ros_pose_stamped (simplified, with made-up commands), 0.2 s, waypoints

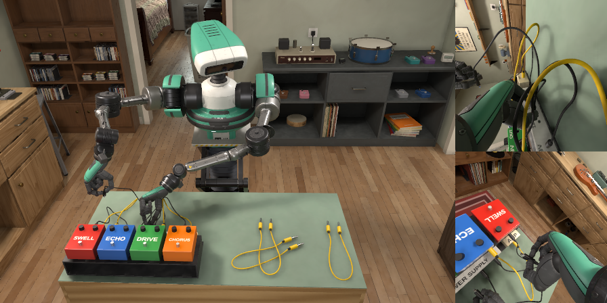R 573 -382 180, -2 29 -96, 24 -93 -28, 0, tips 19 35 107, 20 55 108, 7 45 62, -10 43 56, -22 41 51. L 576 -244 47, 78 -3 -63, 3 100 0, 0, tips 16 -36 123, 16 -56 125, 7 -45 63, -10 -43 55, -22 -42 51. Base. Camera 1599 117 992, -85 -5 -53, -4 100 -3
right_pose: {position: {x: 0.5727, y: -0.3818, z: 0.1804}, orientation: {x: -0.982, y: -0.120, z: -0.009, w: 0.145}}
right_gripper: {position: 0.0000}
right_thumb: {thumb_x: 0.0191, thumb_y: 0.0353, thumb_z: 0.1067}
right_index: {index_x: 0.0198, index_y: 0.0552, index_z: 0.1077}
right_middle: {middle_x: 0.0066, middle_y: 0.0453, middle_z: 0.0623}
right_ring: {ring_x: -0.0100, ring_y: 0.0429, ring_z: 0.0558}
right_little: {little_x: -0.0217, little_y: 0.0414, little_z: 0.0509}
left_pose: {position: {x: 0.5755, y: -0.2441, z: 0.0472}, orientation: {x: 0.014, y: 0.903, z: -0.007, w: 0.430}}
left_gripper: {position: 0.0000}
left_thumb: {thumb_x: 0.0156, thumb_y: -0.0359, thumb_z: 0.1235}
left_index: {index_x: 0.0160, index_y: -0.0564, index_z: 0.1252}
left_middle: {middle_x: 0.0066, middle_y: -0.0450, middle_z: 0.0632}
left_ring: {ring_x: -0.0100, ring_y: -0.0432, ring_z: 0.0554}
left_little: {little_x: -0.0219, little_y: -0.0418, little_z: 0.0506}
base: {forward: 0.0000, left: 0.0000, turn_left: 0.000}

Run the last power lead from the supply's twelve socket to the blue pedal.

right_pose: {position: {x: 0.5780, y: -0.3824, z: 0.1629}, orientation: {x: -0.982, y: -0.120, z: -0.011, w: 0.144}}
right_thumb: {thumb_x: 0.0196, thumb_y: 0.0422, thumb_z: 0.1041}
right_index: {index_x: 0.0201, index_y: 0.0481, index_z: 0.1032}
right_middle: {middle_x: 0.0067, middle_y: 0.0445, middle_z: 0.0629}
right_ring: {ring_x: -0.0101, ring_y: 0.0432, ring_z: 0.0556}
right_little: {little_x: -0.0212, little_y: 0.0410, little_z: 0.0513}
left_pose: {position: {x: 0.5908, y: -0.2328, z: 0.0314}, orientation: {x: 0.013, y: 0.900, z: -0.004, w: 0.435}}
left_gripper: {position: 0.0002}
left_thumb: {thumb_x: 0.0172, thumb_y: -0.0479, thumb_z: 0.1194}
left_index: {index_x: 0.0179, index_y: -0.0437, index_z: 0.1206}
left_middle: {middle_x: 0.0066, middle_y: -0.0451, middle_z: 0.0631}
left_ring: {ring_x: -0.0103, ring_y: -0.0427, ring_z: 0.0556}
left_little: {little_x: -0.0212, little_y: -0.0408, little_z: 0.0512}
base: {forward: 0.0000, left: -0.0003, turn_left: -0.001}
